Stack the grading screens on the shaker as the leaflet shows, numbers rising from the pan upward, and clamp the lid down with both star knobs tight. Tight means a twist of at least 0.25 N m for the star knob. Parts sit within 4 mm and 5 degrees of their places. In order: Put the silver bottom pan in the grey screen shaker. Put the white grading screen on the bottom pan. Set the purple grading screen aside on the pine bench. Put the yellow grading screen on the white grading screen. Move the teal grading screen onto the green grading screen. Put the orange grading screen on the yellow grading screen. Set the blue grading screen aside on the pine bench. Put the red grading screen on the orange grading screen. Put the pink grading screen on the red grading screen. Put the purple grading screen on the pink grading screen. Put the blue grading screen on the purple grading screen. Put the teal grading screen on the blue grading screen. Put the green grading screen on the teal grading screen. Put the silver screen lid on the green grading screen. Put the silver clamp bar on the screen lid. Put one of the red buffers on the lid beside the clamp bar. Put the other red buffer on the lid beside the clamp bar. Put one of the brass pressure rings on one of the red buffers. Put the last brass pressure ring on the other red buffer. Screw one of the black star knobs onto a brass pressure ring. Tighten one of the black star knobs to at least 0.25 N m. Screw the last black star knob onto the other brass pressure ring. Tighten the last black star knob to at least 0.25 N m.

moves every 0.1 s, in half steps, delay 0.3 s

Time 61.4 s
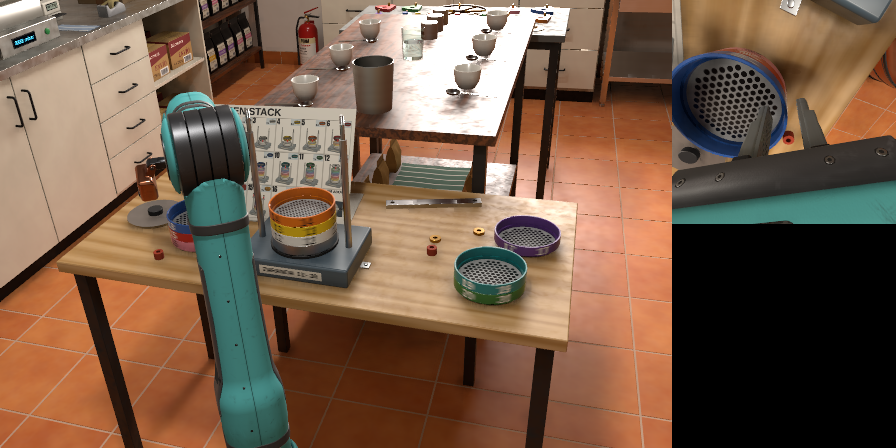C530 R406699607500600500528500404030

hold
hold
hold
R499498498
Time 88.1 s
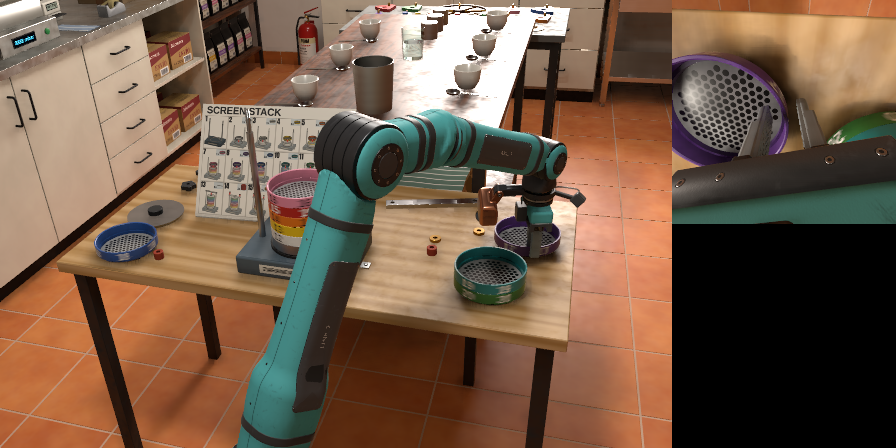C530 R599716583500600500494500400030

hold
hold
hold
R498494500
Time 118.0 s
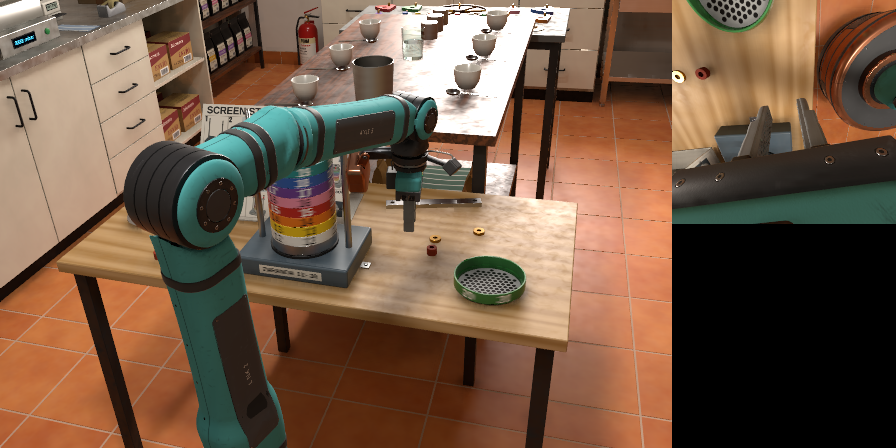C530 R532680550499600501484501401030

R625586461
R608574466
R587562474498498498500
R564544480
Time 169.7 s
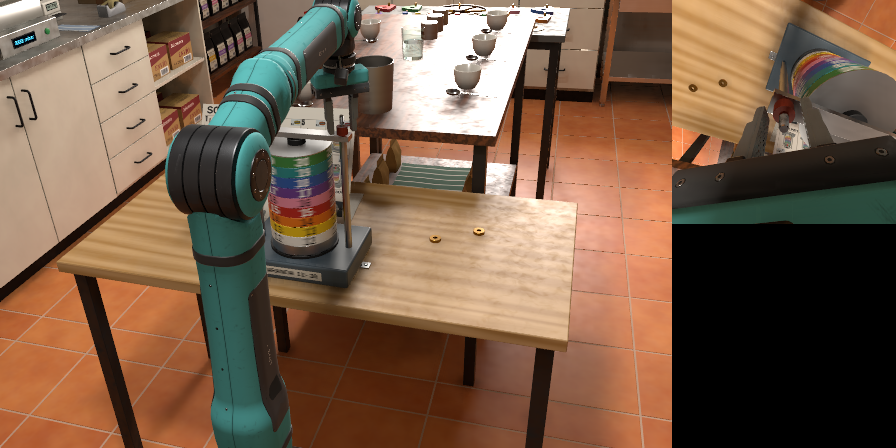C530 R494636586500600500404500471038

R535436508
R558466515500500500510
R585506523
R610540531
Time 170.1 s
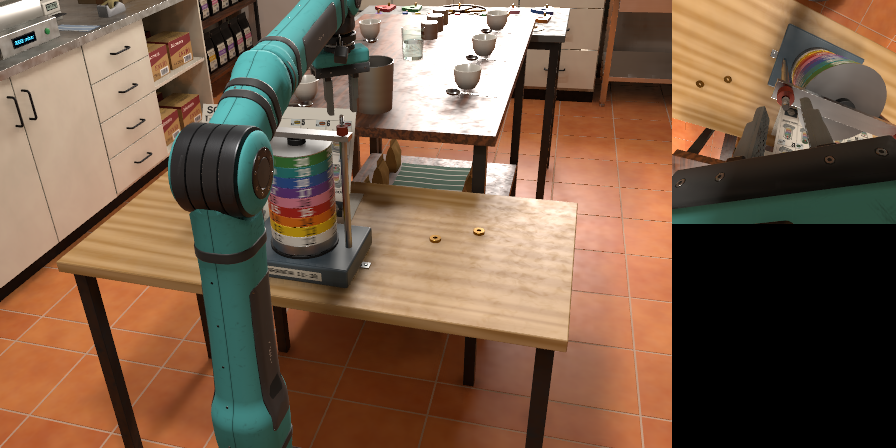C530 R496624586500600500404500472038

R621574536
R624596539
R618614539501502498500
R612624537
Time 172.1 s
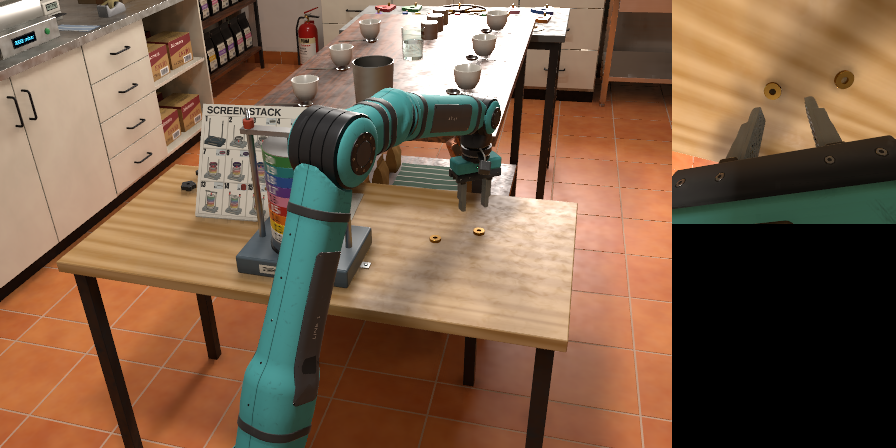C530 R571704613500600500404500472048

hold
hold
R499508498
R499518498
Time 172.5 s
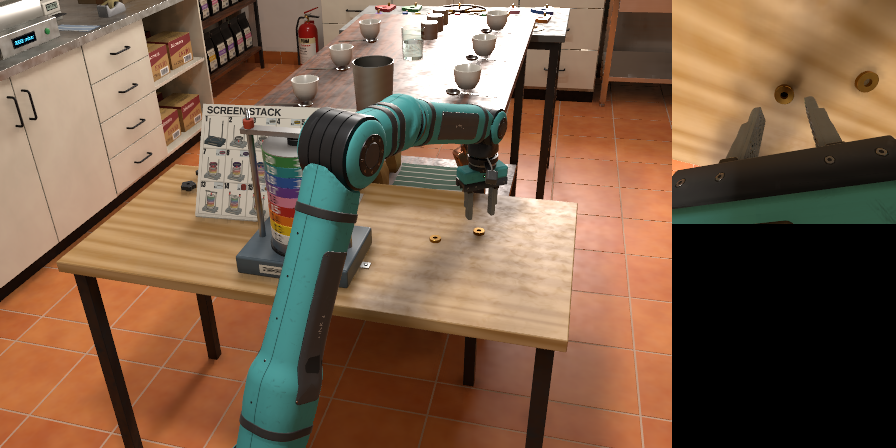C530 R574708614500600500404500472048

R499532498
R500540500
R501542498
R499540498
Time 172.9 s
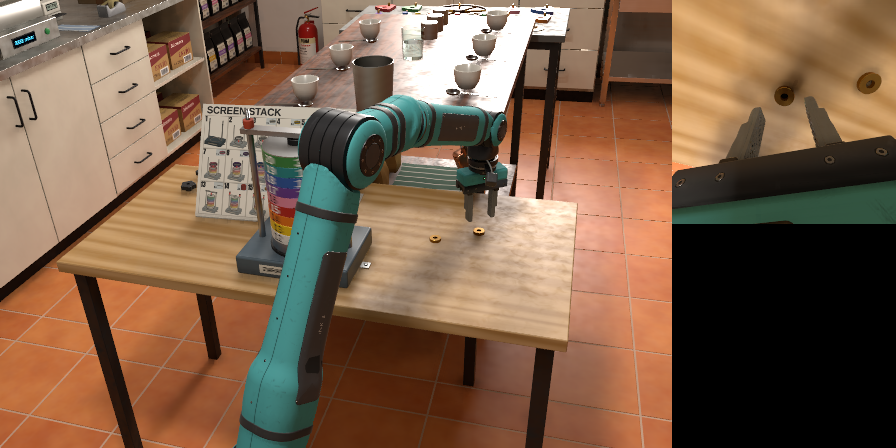C530 R574711614500600500404500472048

R499530498
R498522499
R498512499
R501506498
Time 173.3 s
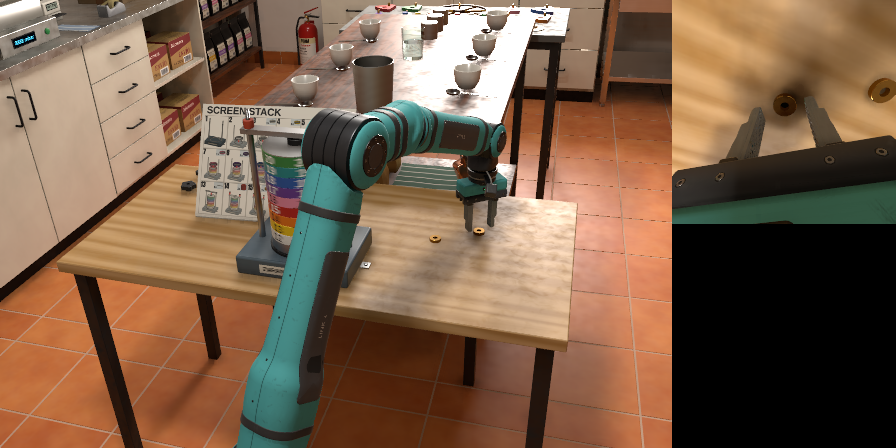C530 R574718614500600500404500472048

hold
hold
hold
hold
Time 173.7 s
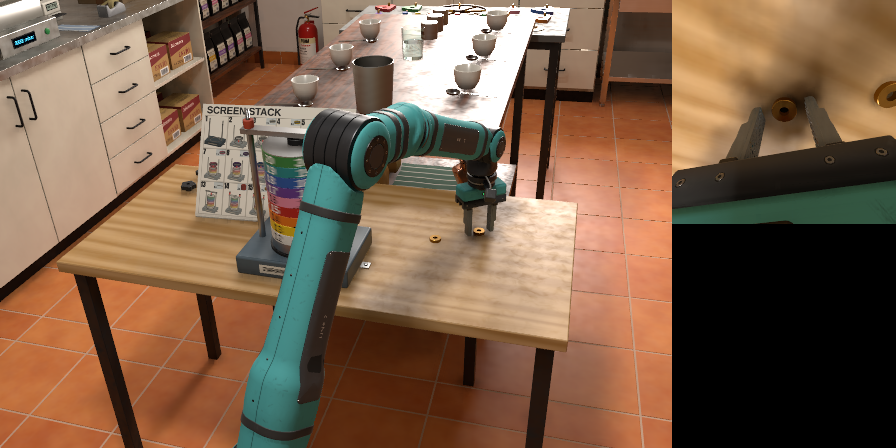C530 R574720614500600500404500472048

R498498499500500500460
R498498499500500500460
R498498499500500500460
hold
R499490498
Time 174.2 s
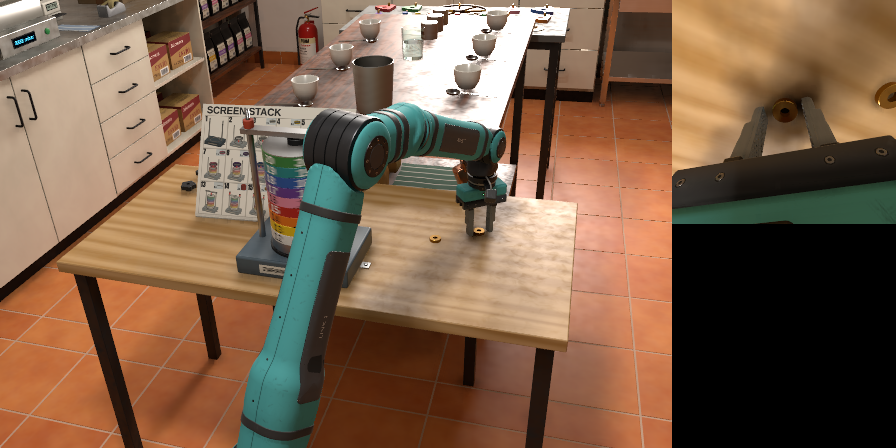C530 R574720614500600500404500472027

R499478498
R495456496
R487430496
R465402492
R436382485500502500500
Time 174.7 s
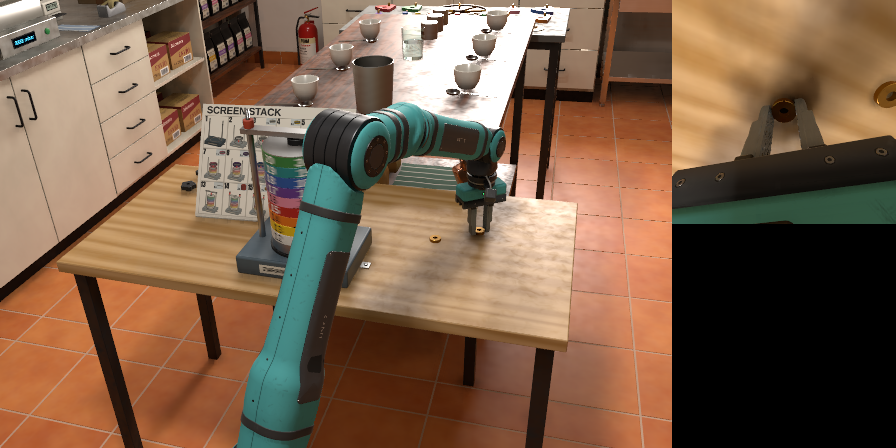C530 R574718614500600500404500472027

R410368480500504500500
R392364477
R386362478499506502500
R384364476499506502500
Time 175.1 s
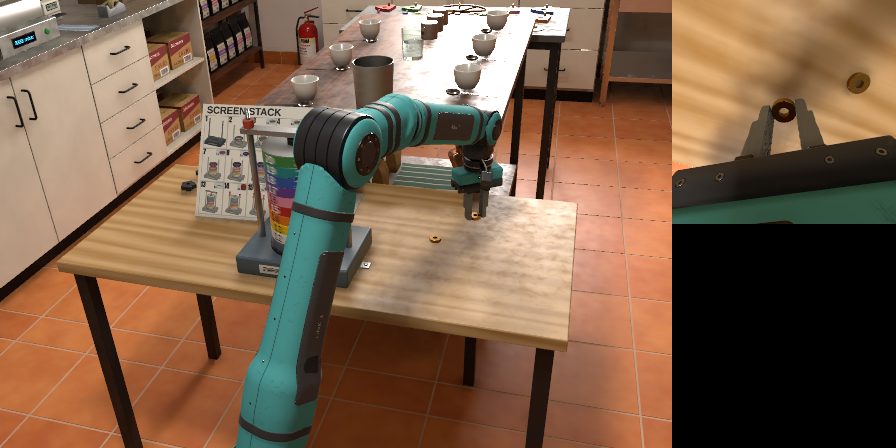C530 R568704613500600500404500472027

R382364476499506502500
R380364475500506500500
R378366475500506500500
R378366476500506502500
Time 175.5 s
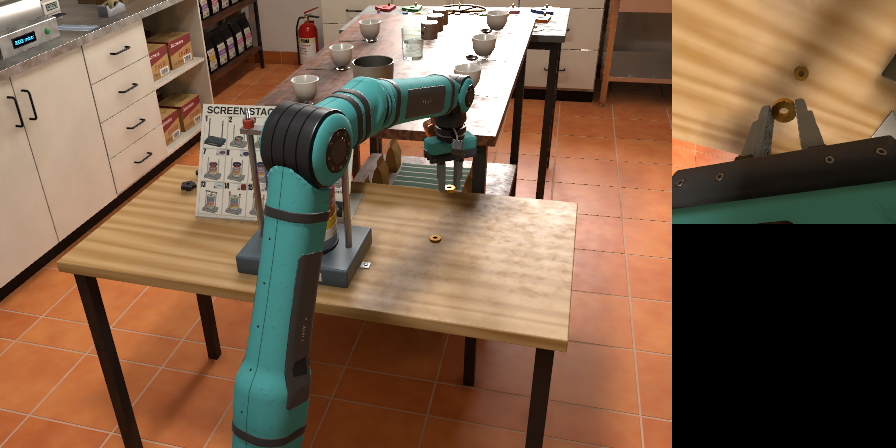C530 R550682610500600500403500475027

R380366476500506502500
R381364475500506502500
R381366474500506502500
R379364472502506502500
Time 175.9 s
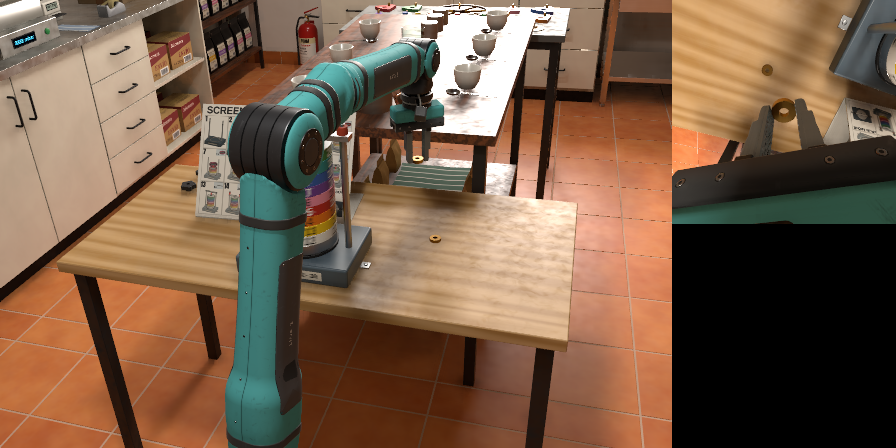C530 R528658606501600500402501479027

R382372468
R388380458500498500500
R404404450500492500500
R424430441500486500500
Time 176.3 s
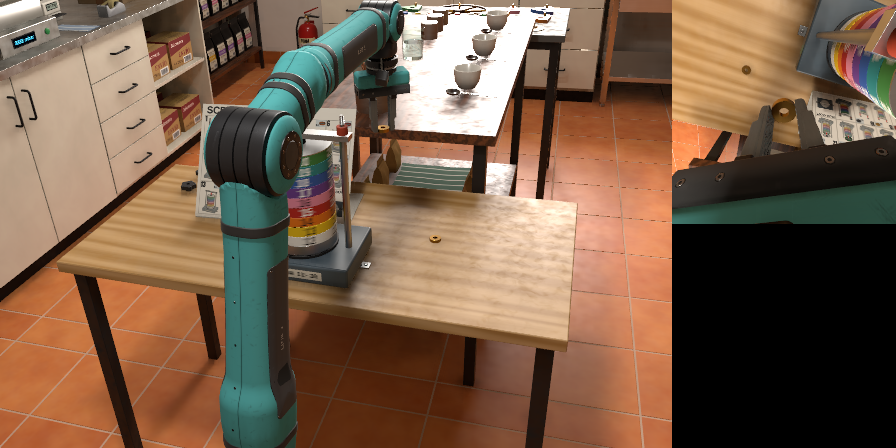C530 R511640602500600500402500481027

R448458443500484502500
R468478452500486502500
R483492467500490502500
hold
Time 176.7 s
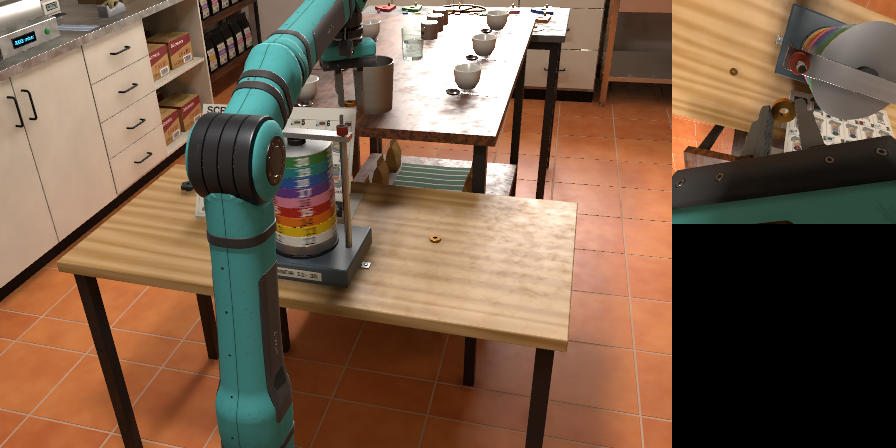C530 R496625594501600500403501477027

hold
R500498494
hold
hold
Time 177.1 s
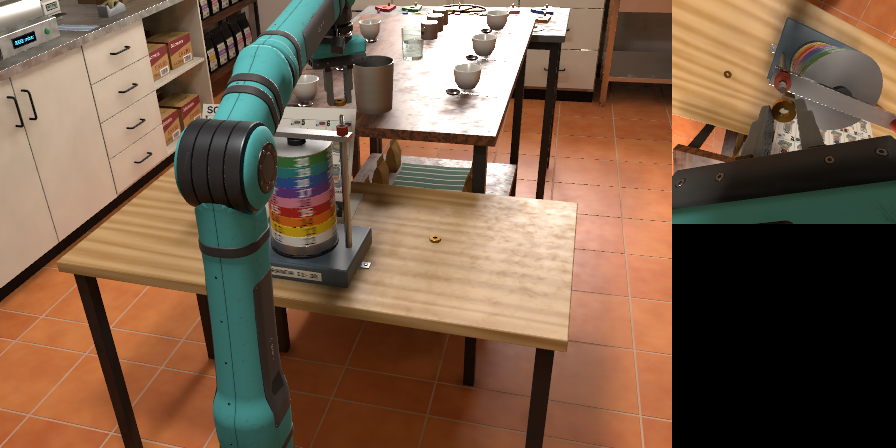C530 R493624590500600500404500472027

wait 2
R501502488
R504508480
R505514476
R504518480
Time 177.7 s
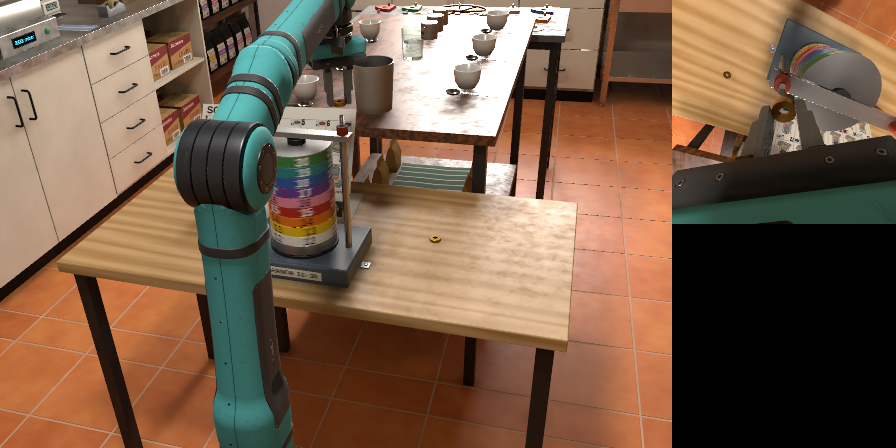C530 R493624589500600500404500472027

R504520487
R502524492
R501528496
R499532498
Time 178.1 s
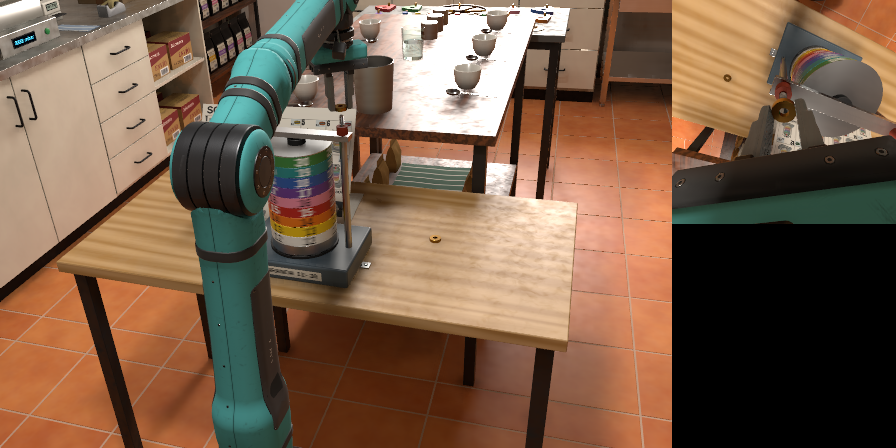C530 R494626586500600500404500472027

R499532498
R499526498
hold
hold
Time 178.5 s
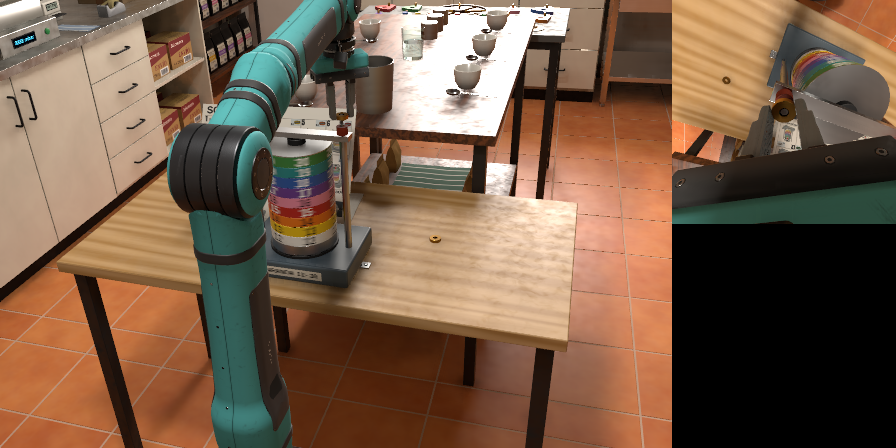C530 R494631586500600500404500472027

R501500498
hold
hold
R499498498500500500516
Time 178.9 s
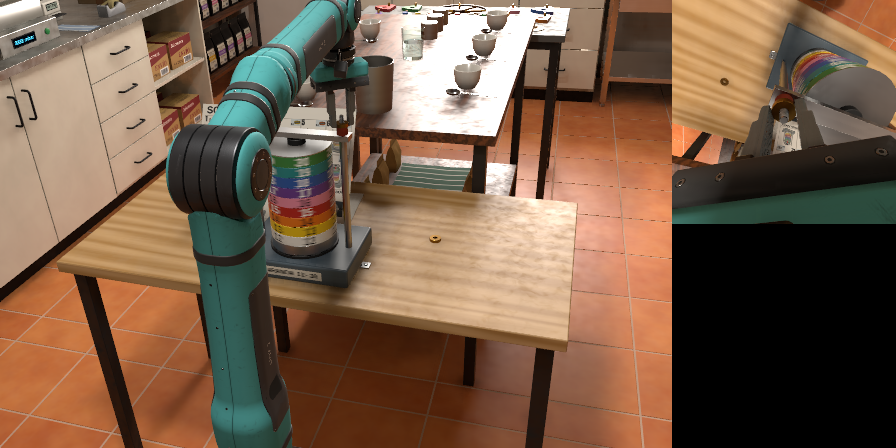C530 R494634586500600500404500472027

hold
hold
hold
R501498496
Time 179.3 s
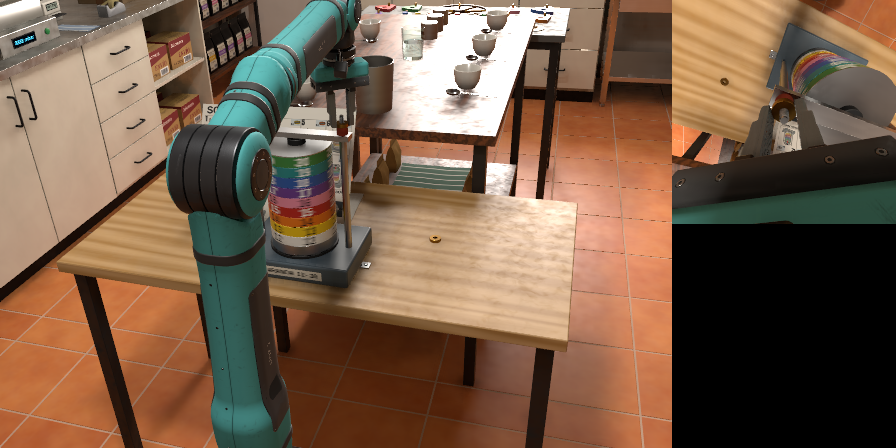C530 R494634586500600500404500472042

hold
hold
R501486498
R501470498
R506446500
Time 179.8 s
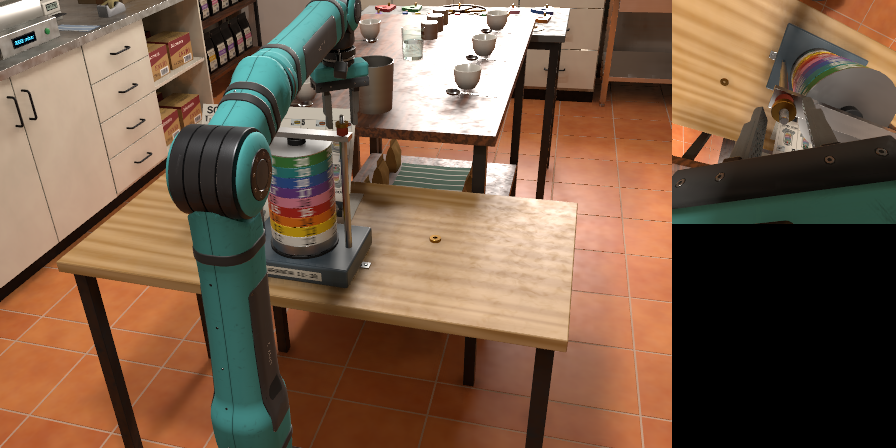C530 R494634586500600500404500472043

R516430501
R536432506
R556450514500498500506
R579490523
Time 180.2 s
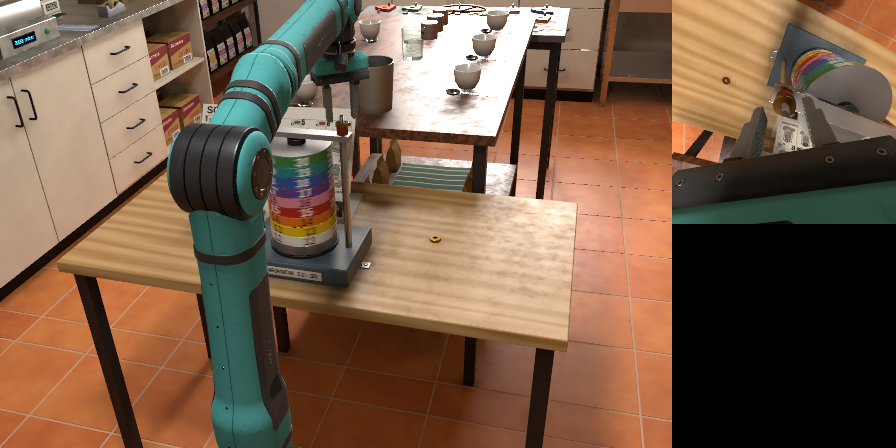C530 R495628586500600500404500472043

R595530530
R600574536
R599606540
R588632539
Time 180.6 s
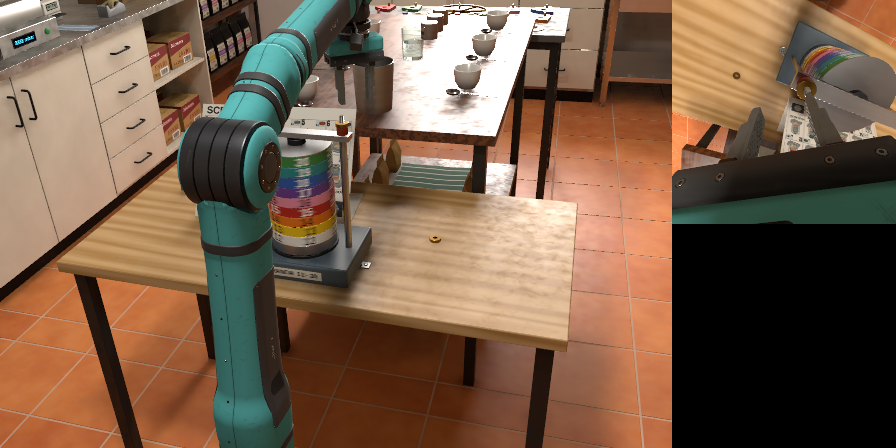C530 R506624590500600500404500471049

R579646537501502498500
R570654532
R564656530
R565658528
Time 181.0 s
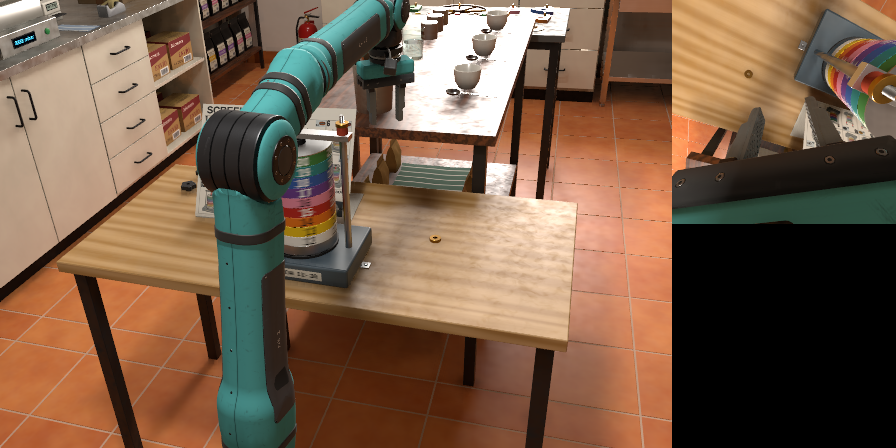C530 R521643597499600500404499471049

R565658528
R565658526
R563656525
R558650523
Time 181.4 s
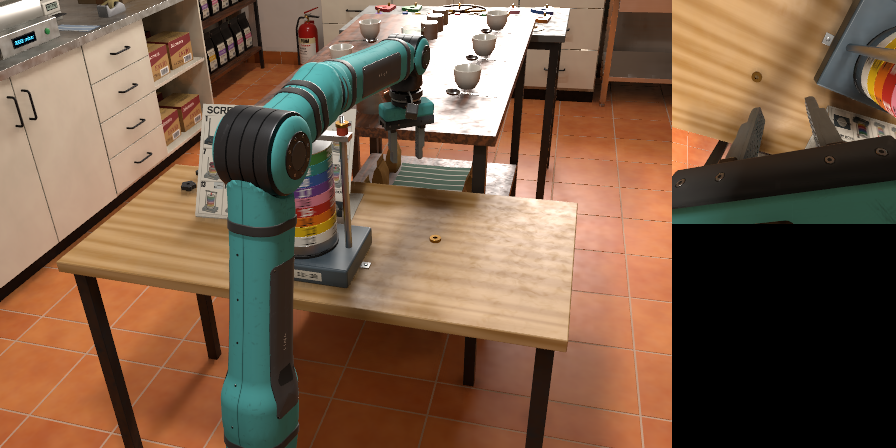C530 R531669602500600500404500472049

R553640520
R543618517
R534596512
R524568509
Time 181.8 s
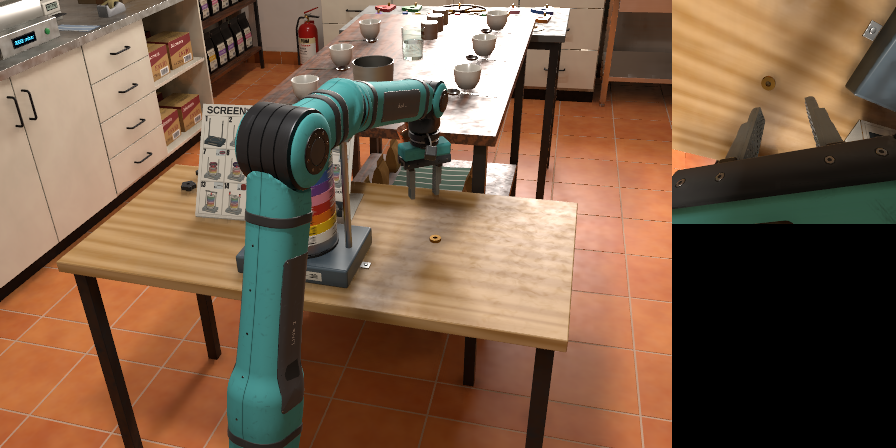C530 R542696606500600500404500472049

R517546505
R510524501
hold
hold
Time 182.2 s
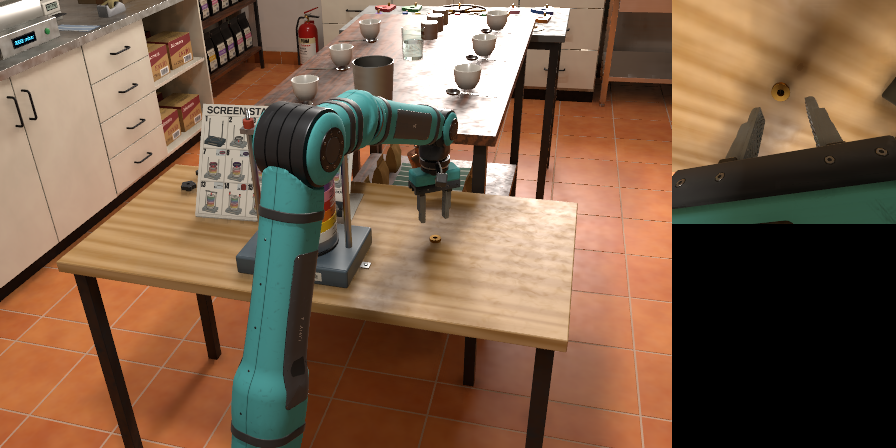C530 R546707608500600500404500472049

hold
R501506498
R499516498
R499530498
R499540498
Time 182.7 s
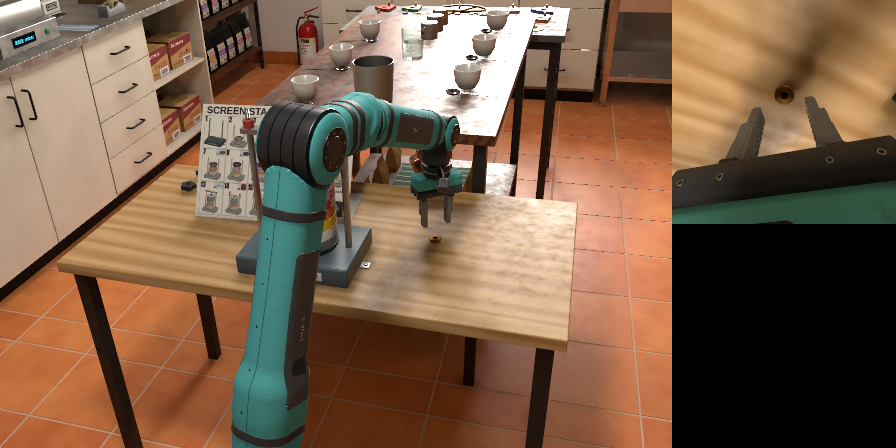C530 R546709608500600500404500472049

R501542498
R501540498
R501532498
R499524498
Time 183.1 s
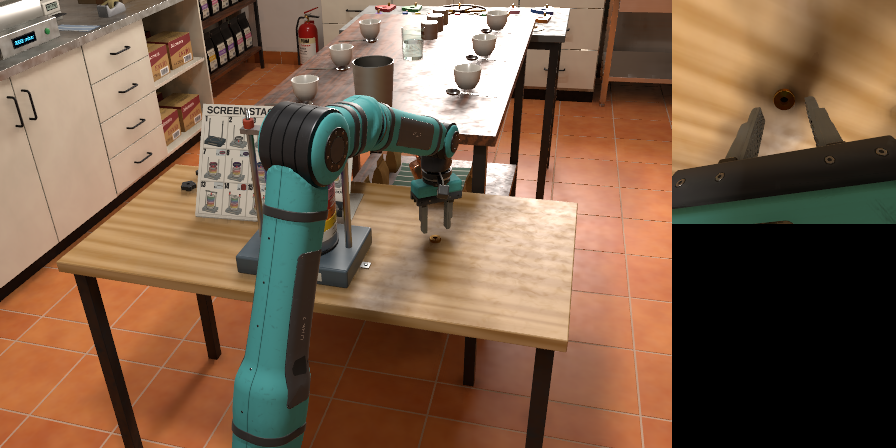C530 R546715608500600500404500472049

hold
hold
R500500500
hold
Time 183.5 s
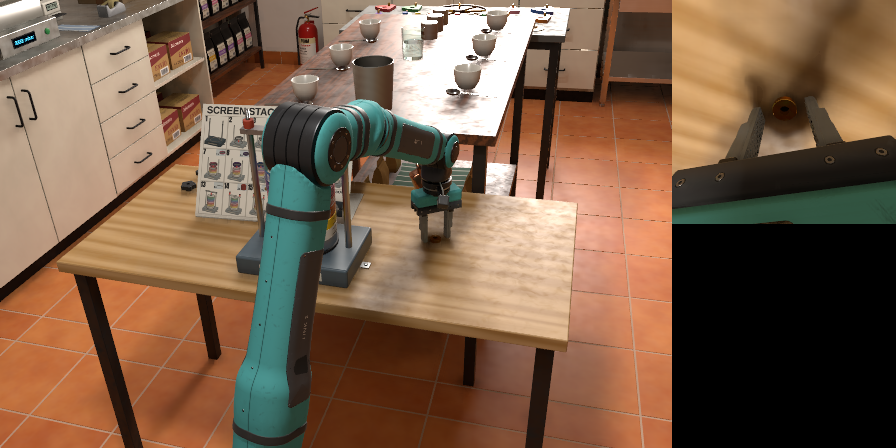C530 R546720608500600500404500472049

hold
hold
R499496498500500500460
R499496498500500500460
